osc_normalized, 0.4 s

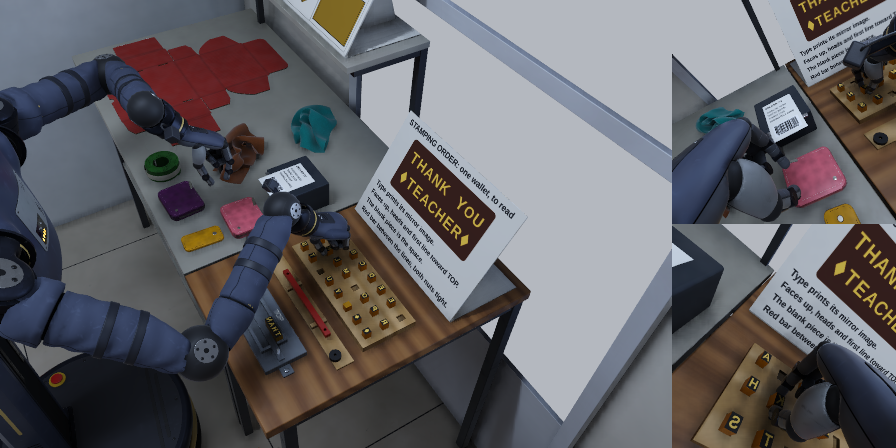R 670 -110 34, 4 1 -100, 99 13 4, 4, tips 15 32 124, 16 58 126, 6 44 74, -10 40 66, -22 39 59. L 483 92 142, 3 -24 -97, -99 -13 0, 11, tips 15 -28 124, 15 -65 125, 6 -44 74, -10 -40 66, -22 -39 59. Camera 346 -934 1061, 26 63 -73, 92 -38 0

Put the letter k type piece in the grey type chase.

[-0.007, 0.000, 0.074, 0.000, 0.000, 0.000, 1.00, 0.003, 0.021, -0.007, 0.007, -0.030, -0.011, 0.000, 0.001, -0.022, 0.000, 0.000, -0.017, 0.005, 0.003, -0.016, 0.000, 0.000, 0.000, 0.000, 0.000, 0.000, 0.77, 0.000, 0.000, 0.000, 0.000, 0.000, 0.000, 0.000, 0.000, 0.000, 0.000, 0.000, 0.000, 0.000, 0.000, 0.000]
